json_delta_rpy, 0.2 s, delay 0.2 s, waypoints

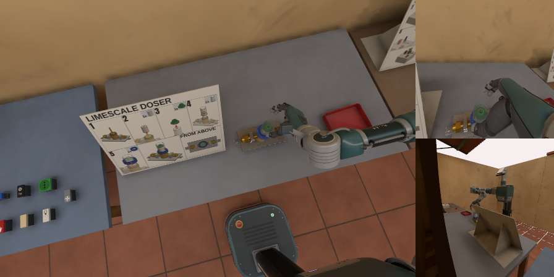R 510 -18 166, 23 38 -90, 85 -52 0, 73, tips 15 4 125, 23 93 126, 6 91 125, -10 40 65, -21 39 59. Base. Camera 329 243 832, 27 -6 -96, -25 -97 -1

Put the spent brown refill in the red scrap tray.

{"arm": {"position": {"x": -2.9, "y": -6.7, "z": 0.9}, "grip": 0.78, "thumb": {"thumb_x": -1.0, "thumb_y": -1.8, "thumb_z": -0.1}, "index": {"index_x": 0.9, "index_y": -0.9, "index_z": -0.1}, "middle": {"middle_x": 0.0, "middle_y": -0.3, "middle_z": 0.0}, "ring": {"ring_x": 0.4, "ring_y": 0.2, "ring_z": -0.1}, "little": {"little_x": 0.1, "little_y": 0.0, "little_z": 1.2}}}
